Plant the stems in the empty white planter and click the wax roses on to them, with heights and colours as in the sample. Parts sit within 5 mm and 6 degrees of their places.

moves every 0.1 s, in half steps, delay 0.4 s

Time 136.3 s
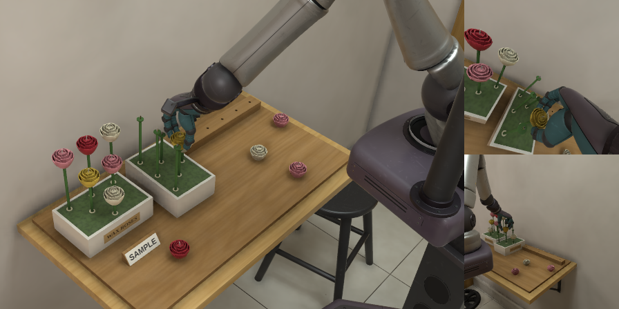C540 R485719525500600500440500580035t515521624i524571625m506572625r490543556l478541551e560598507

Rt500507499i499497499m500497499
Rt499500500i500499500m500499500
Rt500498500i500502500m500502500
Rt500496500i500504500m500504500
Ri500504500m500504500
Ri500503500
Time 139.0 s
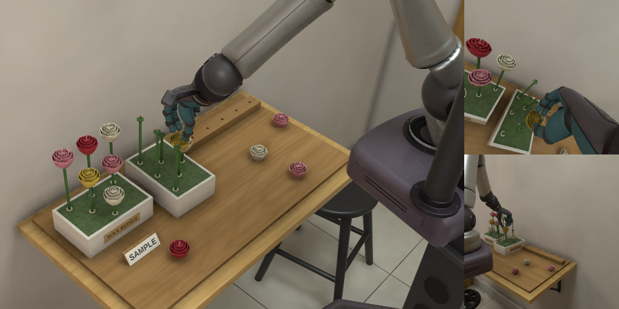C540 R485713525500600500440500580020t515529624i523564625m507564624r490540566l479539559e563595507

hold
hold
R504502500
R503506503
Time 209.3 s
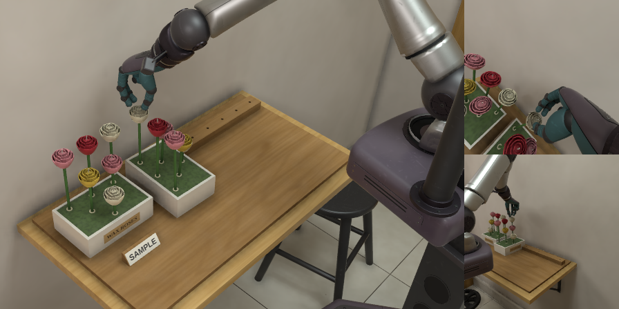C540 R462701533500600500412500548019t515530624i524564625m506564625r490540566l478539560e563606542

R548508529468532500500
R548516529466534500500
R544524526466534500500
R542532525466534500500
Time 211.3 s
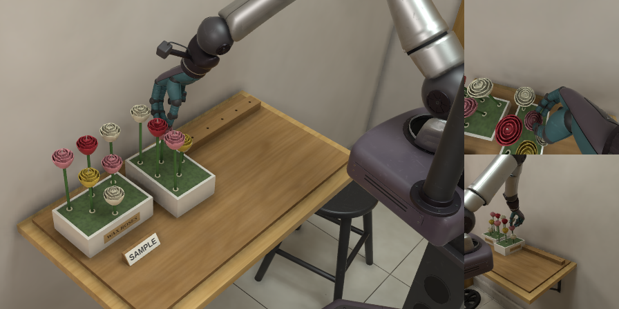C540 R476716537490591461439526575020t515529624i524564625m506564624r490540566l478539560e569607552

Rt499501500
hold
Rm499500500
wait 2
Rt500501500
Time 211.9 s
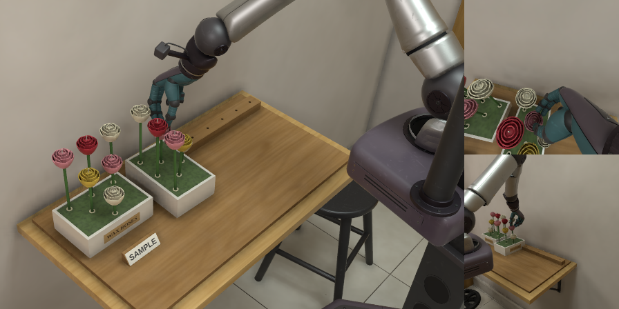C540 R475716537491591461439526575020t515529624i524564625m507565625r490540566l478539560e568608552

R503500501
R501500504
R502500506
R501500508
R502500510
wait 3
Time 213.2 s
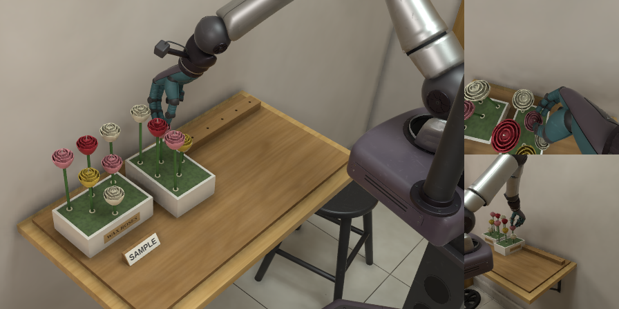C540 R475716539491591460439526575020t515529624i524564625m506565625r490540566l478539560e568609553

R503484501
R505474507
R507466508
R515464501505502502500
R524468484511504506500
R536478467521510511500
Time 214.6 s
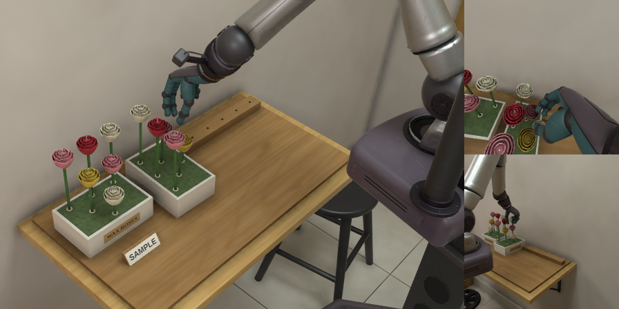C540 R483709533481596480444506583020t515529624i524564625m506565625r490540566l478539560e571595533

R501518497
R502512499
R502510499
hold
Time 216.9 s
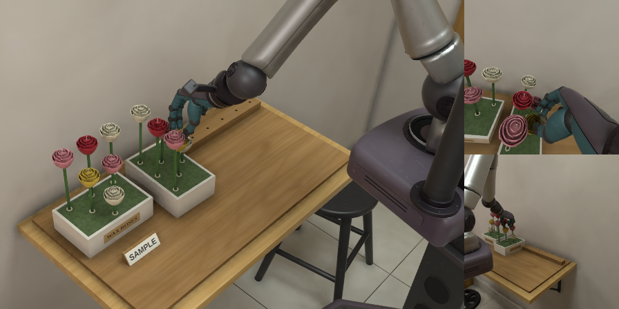C540 R485714528474596492449493586020t515529624i524564625m506565625r490540566l478539560e565596526

R511454502t500501500
R519440504
R521432505t501495500i500506500m500506500
R522434502t500486500i500515500m500515500
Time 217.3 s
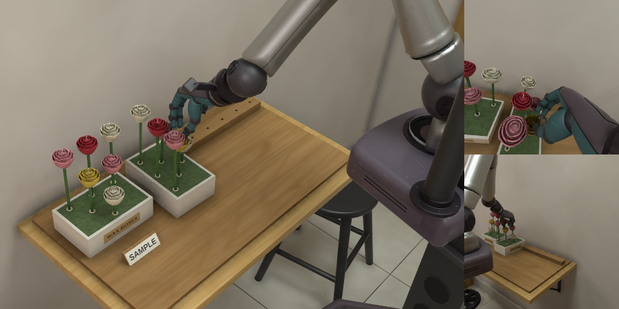C540 R486713528474596492449493586021t515528625i524564625m506565625r490540566l478539560e566596526

R525442499500500496500
R544442492504500488500
R566436487505500481500
R585432482508500476500
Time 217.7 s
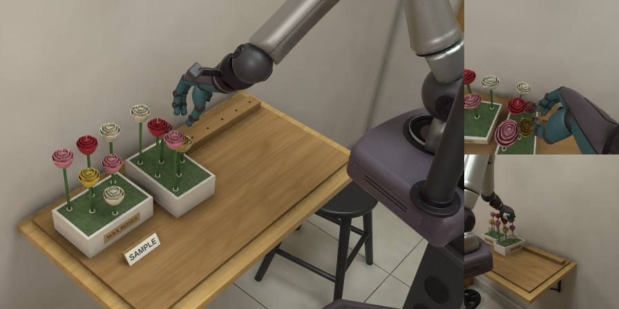C540 R488704528474596492449493586027t515526625i524568625m506568625r490540566l478539560e573591524

R598434481508500471500
R603442477508500471500
R603450479506500472500
R587468481506500476500
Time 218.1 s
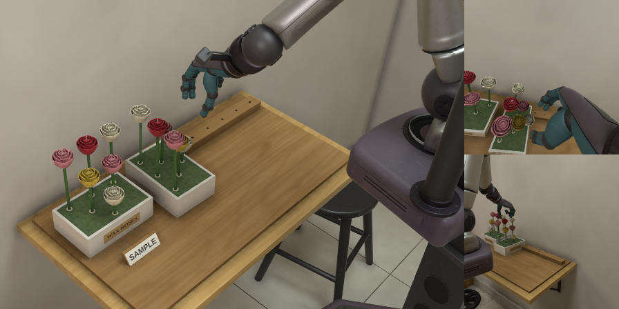C540 R495694527480598494449495586049t514515624i524579625m506580625r490540566l478539560e583585521

R568484487504500483500
R542496492
hold
hold
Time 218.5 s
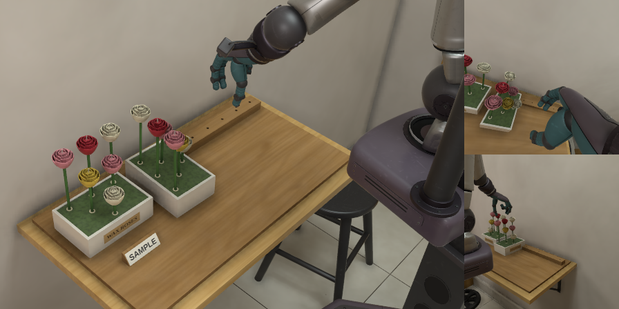C540 R511685524494600498448498586049t514515624i524579625m506580625r490540566l478539560e598580515

R504498500
hold
hold
hold
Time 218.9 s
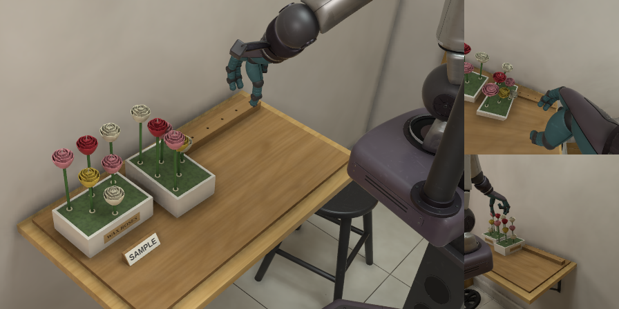C540 R518684523500600500448500586049t514515624i524579625m506580625r490540566l478539560e604579512

hold
hold
hold
hold
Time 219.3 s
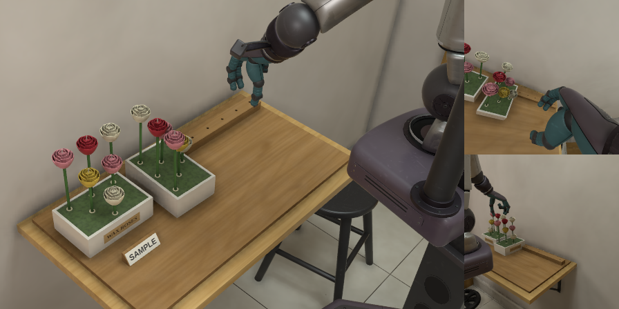C540 R518684523500600500448500586049t514515624i524579625m506580625r490540566l478539560e604578512

hold
hold
hold
hold
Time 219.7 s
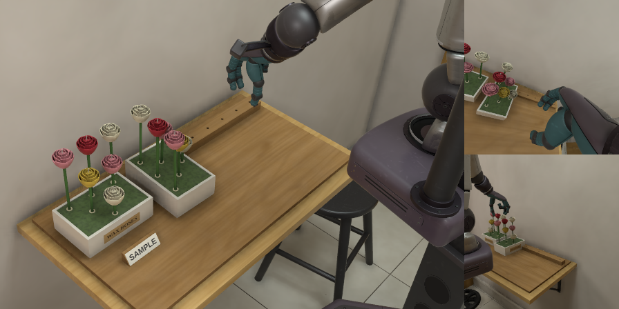C540 R518684523500600500448500586049t514515624i524579625m506580625r490540566l478539560e604578512

done
